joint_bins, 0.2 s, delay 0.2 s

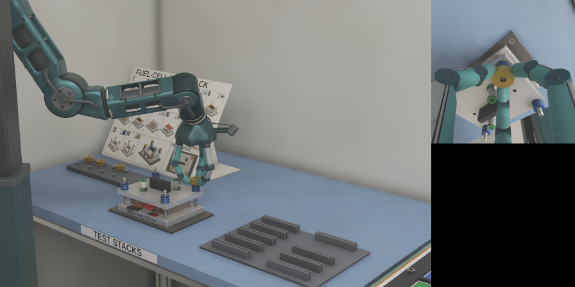R joints 88 23 76 37 -84 113, 161 -453 89, 0 1 -100, -94 34 1, 24, tips 0 -20 151, 18 10 151, -17 10 151. Torso joints 832. Base. Camera -1459 -525 641, 96 1 -27, 1 -100 0

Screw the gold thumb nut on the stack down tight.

117 121 139 74 151 218 18 128 121 132 136 133 132 119 133 133 128 128 128 128
